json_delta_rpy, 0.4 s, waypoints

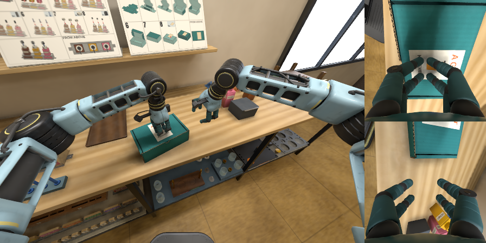R 555 -85 150, 31 23 -92, 76 52 39, 45, tips 19 -31 131, 19 31 131, -19 31 131, -19 -31 131. L 507 92 94, 2 1 -100, 84 55 2, 4, tips 18 10 132, 19 -10 131, -19 -10 131, -19 10 131. Base. Head 0 43. Camera 138 0 494, 73 0 -68, 0 -100 0

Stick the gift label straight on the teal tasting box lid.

{"right": {"position": {"x": -0.6, "y": -0.2, "z": 0.1}, "rotation": {"roll": 0.0, "pitch": -0.1, "yaw": 0.0}, "thumb": {"thumb_x": 0.0, "thumb_y": 0.2, "thumb_z": 0.1}, "index": {"index_x": 0.0, "index_y": 0.2, "index_z": 0.0}, "middle": {"middle_x": 0.0, "middle_y": 0.2, "middle_z": 0.0}, "ring": {"ring_x": 0.0, "ring_y": -0.2, "ring_z": 0.0}}, "left": {"position": {"x": -11.4, "y": -7.1, "z": -13.5}, "rotation": {"roll": 0.0, "pitch": 0.3, "yaw": 0.0}, "grip": 0.03, "thumb": {"thumb_x": 0.0, "thumb_y": -0.5, "thumb_z": -0.9}, "index": {"index_x": 0.0, "index_y": 0.8, "index_z": -0.4}, "middle": {"middle_x": 0.0, "middle_y": -0.3, "middle_z": 0.1}, "ring": {"ring_x": 0.0, "ring_y": -0.1, "ring_z": 0.0}}, "base": {"forward": -0.1, "left": 0.0, "turn_left": 0.0}, "head": {"pan": -0.1, "tilt": 0.0}}
